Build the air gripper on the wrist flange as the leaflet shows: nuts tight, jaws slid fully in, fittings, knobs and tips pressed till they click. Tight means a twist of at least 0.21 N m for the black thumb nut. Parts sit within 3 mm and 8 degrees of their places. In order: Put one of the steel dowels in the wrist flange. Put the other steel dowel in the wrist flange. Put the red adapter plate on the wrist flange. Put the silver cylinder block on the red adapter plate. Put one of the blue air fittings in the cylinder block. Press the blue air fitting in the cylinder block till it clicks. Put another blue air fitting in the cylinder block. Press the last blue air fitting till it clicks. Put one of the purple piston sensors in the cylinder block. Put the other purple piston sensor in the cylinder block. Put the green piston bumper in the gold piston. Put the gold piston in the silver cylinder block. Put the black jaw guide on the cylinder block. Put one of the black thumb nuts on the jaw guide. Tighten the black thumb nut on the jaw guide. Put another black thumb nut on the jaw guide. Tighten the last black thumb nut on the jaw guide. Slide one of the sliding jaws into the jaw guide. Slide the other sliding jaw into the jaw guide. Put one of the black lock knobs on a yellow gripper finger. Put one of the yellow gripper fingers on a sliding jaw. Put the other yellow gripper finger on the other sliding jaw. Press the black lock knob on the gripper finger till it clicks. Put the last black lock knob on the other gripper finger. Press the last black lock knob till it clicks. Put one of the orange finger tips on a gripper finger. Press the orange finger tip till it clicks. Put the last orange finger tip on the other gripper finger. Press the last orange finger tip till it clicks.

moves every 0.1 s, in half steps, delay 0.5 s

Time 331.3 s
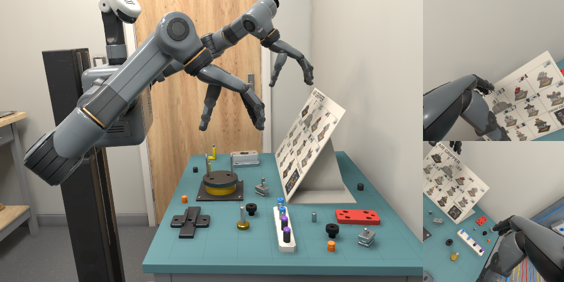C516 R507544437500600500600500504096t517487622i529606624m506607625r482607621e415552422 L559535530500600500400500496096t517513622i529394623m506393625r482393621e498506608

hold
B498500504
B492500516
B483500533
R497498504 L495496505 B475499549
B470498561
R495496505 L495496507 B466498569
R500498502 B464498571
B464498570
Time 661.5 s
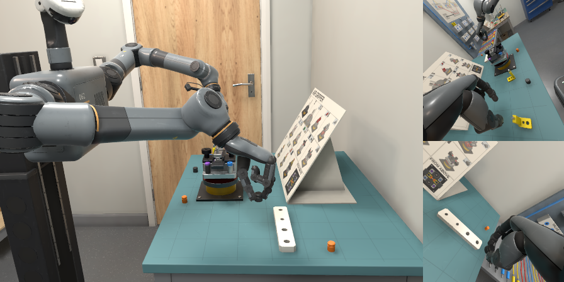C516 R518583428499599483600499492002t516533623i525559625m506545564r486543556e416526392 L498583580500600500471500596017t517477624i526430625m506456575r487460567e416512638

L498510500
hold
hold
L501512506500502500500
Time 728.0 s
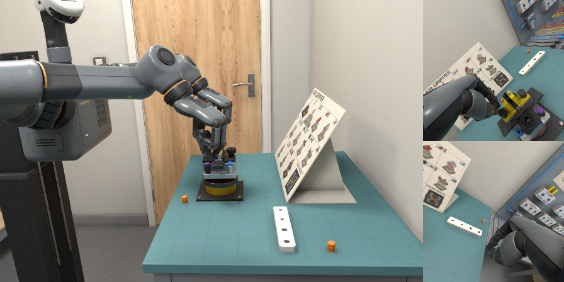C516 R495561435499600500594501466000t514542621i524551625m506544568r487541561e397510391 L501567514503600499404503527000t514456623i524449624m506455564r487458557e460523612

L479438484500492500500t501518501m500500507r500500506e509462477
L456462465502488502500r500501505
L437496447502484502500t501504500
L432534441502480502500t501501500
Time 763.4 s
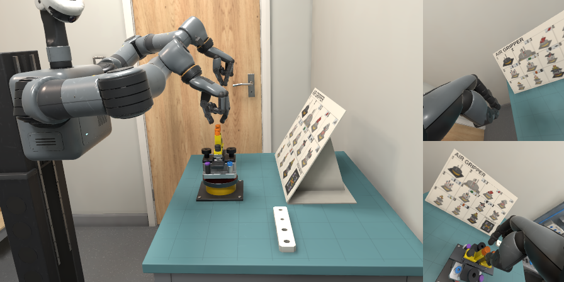C516 R499558508500600501597500475005t517531623i525561625m506544574r487541567e455521424 L509538579500600500403500474000t514461622i524452624m506456569r487459561e419504635

Rt500504500i499495500
Rt500506500
Rt500506500
R500502502t500502499i500497499
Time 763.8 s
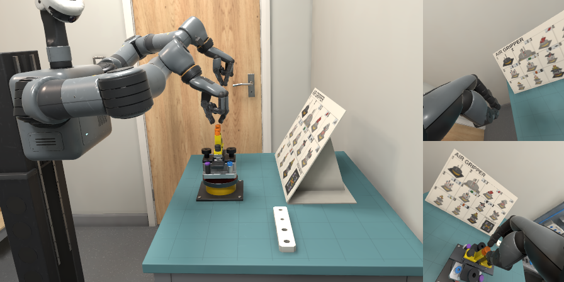C516 R499558508500600501597500475000t517534623i524556625m506544574r487541567e455521424 L509538579500600500403500474000t513461622i524452624m506456569r487459561e419504635

R502506502t501504498i500495498r500500499
R502510500t501503499i500496499m500500499
R500512500t501505499i500496499m500500497r500500497
R498516500i500496499r500500497
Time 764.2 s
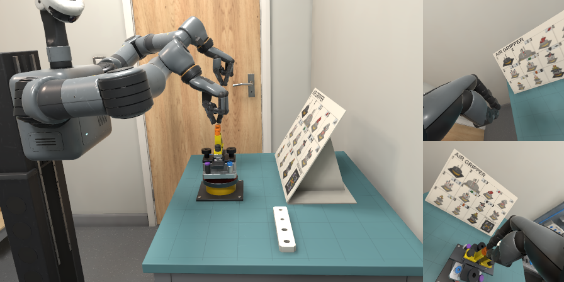C516 R499558508500600501597500475000t517539624i524552625m506544574r487541567e455521424 L509538579500600500403500474000t513461622i524452624m506456569r487459561e419504635

R498518500m500500497r500500497
R500522500m500500499r500500499
R500528500t501507498i499494498 Li500497500
R498532500t502511496i499488495m500500498r500501498
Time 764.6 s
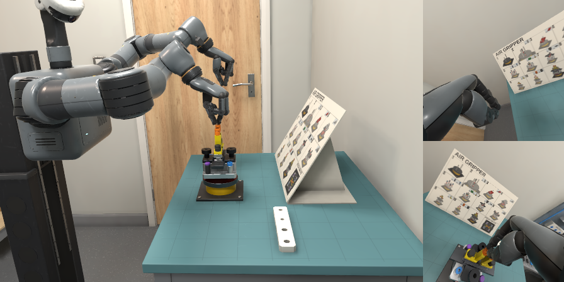C516 R499559508500600501597500475000t516539624i524550625m506544574r487541566e455521425 L509538579500600500403500474000t513461622i524452624m506456569r487459561e419504635

R498536500t501508498i499491497
R498540500t501505499i499496499r500500499
R498544500m500500501r500499501 Li500497500
R498540500t501503500i500503501m500500503r500499503 Li500497500
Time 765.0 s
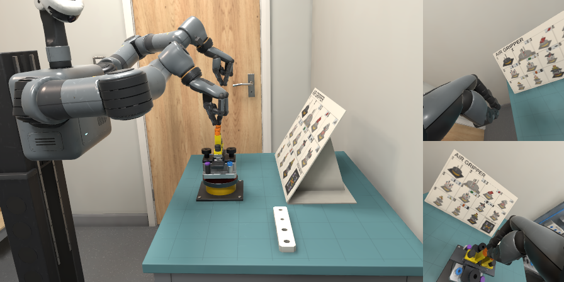C516 R499559508502600501597499475000t516540624i524550625m506544571r487541563e455522425 L509538579500600500403500474000t513461622i524452624m506456569r487459561e419504635

R498546500t502505499i500501500m500500504 Li500497500
R506502501500500502500t502508498i500497499m500500502 Li500497500
R506502499500500502500t502510497i499495498 Li500497500
Rt502511496i499491496m500500497r500501498 Lt501498499i500497500
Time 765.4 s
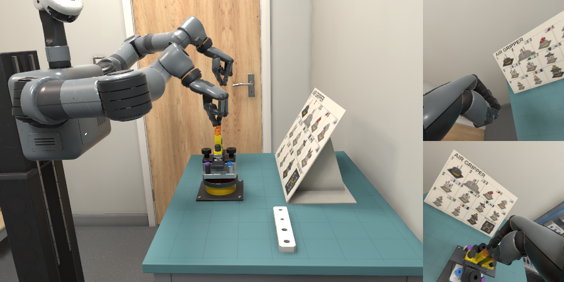C516 R499560508503600502597498475000t515538624i524548624m506544569r487541561e455523424 L508538579500600500403500474000t513461622i524452624m506456569r487459561e419504635

Rt503514495i499484493r500500497 Li500497500
Rm500500497r500500497 Li500497500
Rm500500497r500500497 Li500497500
R502500500i499485493m500500497 Lt501497500
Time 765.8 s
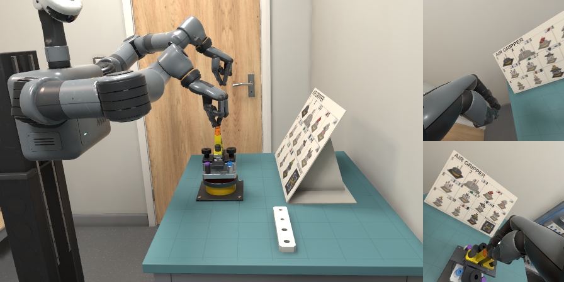C516 R500560508503600502597498475000t516540624i524550625m506544573r487540564e455523424 L508538579500600500403500474000t513461622i524452624m506456569r487459561e419504636

R502496500m500500497r500501497
R500490500m500500497 L500502500
R500482500t503505499i500497499m500501498
R500482500t504506498m500500501r500500501
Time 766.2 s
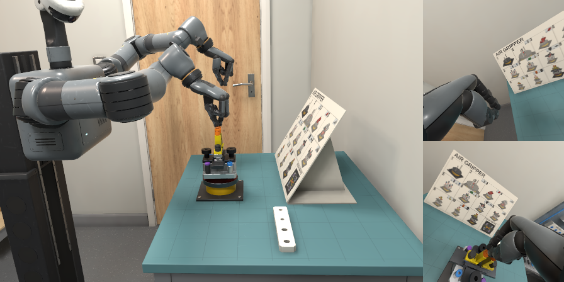C516 R500560508503600502597498475000t515542623i524549624m506544569r487541561e455523424 L509538579500600500403500474000t513461622i524452624m506456569r487459561e419504635

Rt503505499m500500503r500500503
Rt502503499i500498499m500499505r500499504
Ri500497499m500500505r500499504
R498500500i500498499m500500504r500499504
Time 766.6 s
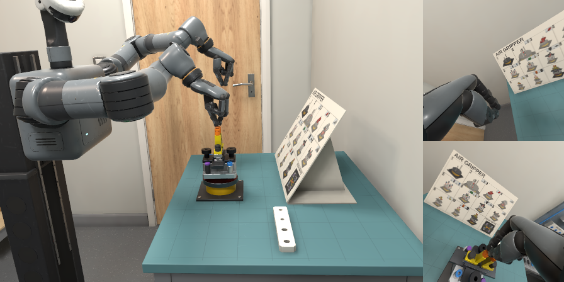C516 R500559508502600502597498475000t514541623i524548624m506544565r487542558e455522425 L509538579500600500403500474000t513461622i524452624m506456569r487459561e419504636

Rt502503499i500501500m500500503 Li500497500
Ri500499500r500500502
Rt502502500i500502501m500500502r500500502
Rt502502499i500501500
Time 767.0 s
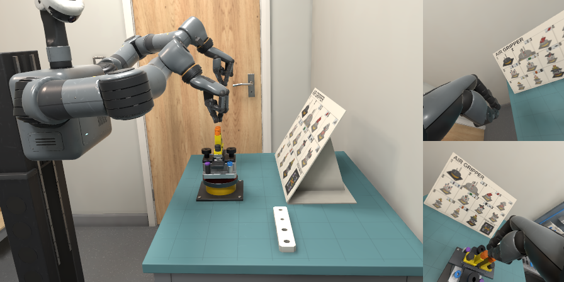C516 R500557509503600502597498475000t515540624i524549624m506544569r487541561e455522425 L509538579500600500403500474000t513461622i524452624m506456569r487459561e419504636

Rt502503499i500499499
Rt502502499
Ri500501500
hold
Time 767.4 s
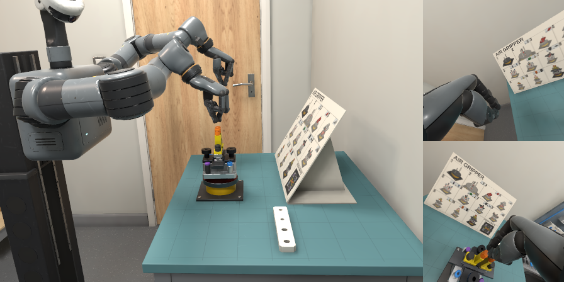C516 R500557509503600502597498475000t515540624i524549625m506544573r487540565e455522425 L509538579500600500403500474000t513461622i524452624m506456569r487459561e419504635

hold
Rt501503499
Li500497500
hold
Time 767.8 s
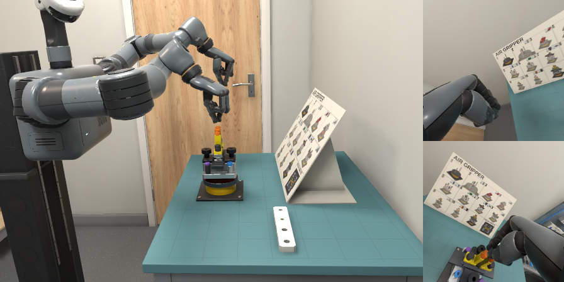C516 R500557508503600502597498475000t515538623i524548624m506544574r487540566e455522425 L509538579500600500403500474000t513461622i524452624m506456569r487459561e419504636

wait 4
Ri500502500
hold
hold
Ri500503500 Li500497500
hold
Rt501502499
hold
Rt501503499m500500499r500500499
Rt501504499i500501500
R500496500i500502500 Lt501498499i500496500
R500484500t501496500i501509502 Lt501506500i501489502m500500501r500500501
R498468498t501483501i502523503m500500501r500500501e498478502 Lt500520501i502475503m500500504r500500504
R497450485t501474500i503530502m500500502r500500502e486456487 Lt500528501i503468503m500500505r500501505
R494440468i503525499e473448470 Lt501523500i503474499m500500504
R492446439t501488499e459464451 Lt501512500i501487498r500500502
R491458414t501496500e446484434 Lt501503500m500500501
R490466400i500501499e433492425 Lt501500500i500500499
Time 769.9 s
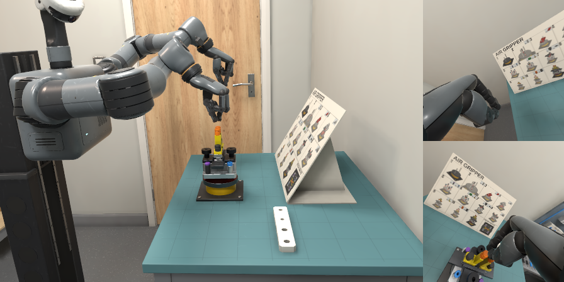C516 R500555508502600502597498475000t515537623i524551625m506544573r487540565e455520425 L509538579500600500403500474000t514464622i524448625m506456570r487459562e419504636

R490470398e425492428 Lt501499500
R490474400 Lt501499500i500501500
R491474404t501501500i500499500 Lt501499500i500501500
R491482414 Lt501499500
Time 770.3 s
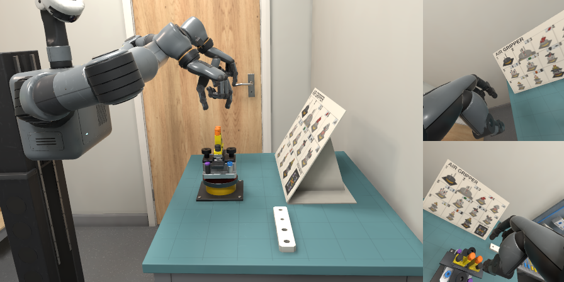C516 R499544499503600502597498475032t516513623i527580626m506544575r487540567e447512415 L509539579500600500403500474035t515489623i527419626m506456574r487460566e419504636

R492496429
R495514452500498502500 Lt501498501i500501500
R499526473
R500520490 Lt500499500
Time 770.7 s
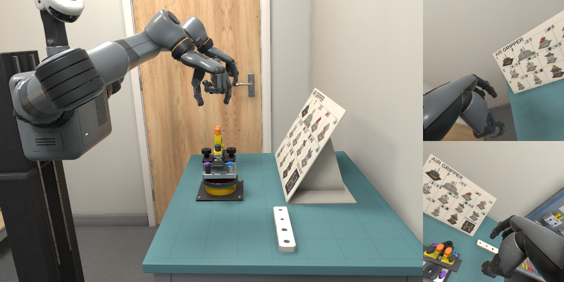C516 R497537477503600502597497475033t516512624i527580625m506544575r487540567e430511401 L509538579500600500403500474034t516488623i527419625m506456575r487460567e419504636

R500508498
hold
hold
hold
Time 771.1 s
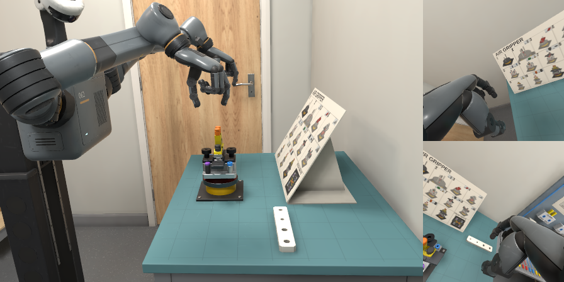C516 R496538464503600502597498475032t517513624i526579625m506544575r487540567e419511395 L509538579500600500403500474032t517487624i527420625m506456575r487460567e419504636

hold
hold
hold
hold
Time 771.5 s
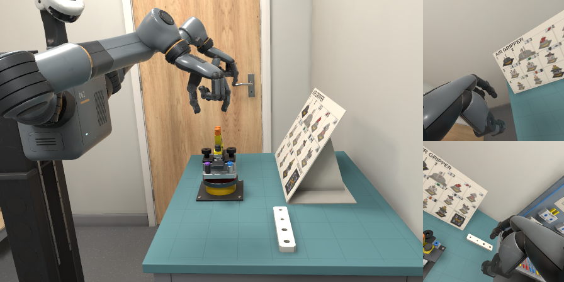C516 R496540464502600502597498475032t517513624i526579625m506544575r487540567e418511395 L509538579500600500403500474031t517486623i527420625m506456575r487460567e419504636

hold
hold
hold
hold
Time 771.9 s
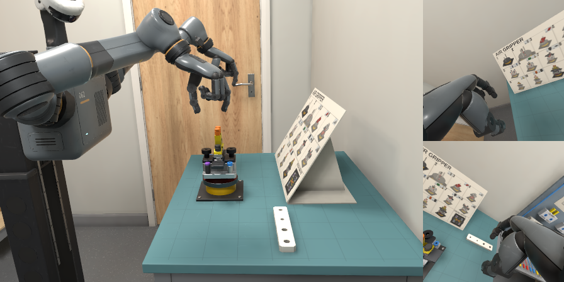C516 R496540463502600502597498475032t517513624i526579625m506544575r487540567e418511395 L509538579500600500403500474031t517486623i527420625m506456575r487460567e419504636

hold
hold
hold
hold
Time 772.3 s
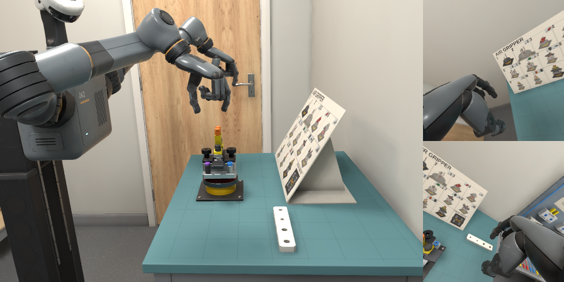C516 R496540464502600502597498475032t517513624i526579625m506544575r487540567e418511395 L509538579500600500403500474031t517486623i527420625m506456575r487460567e419504636

done
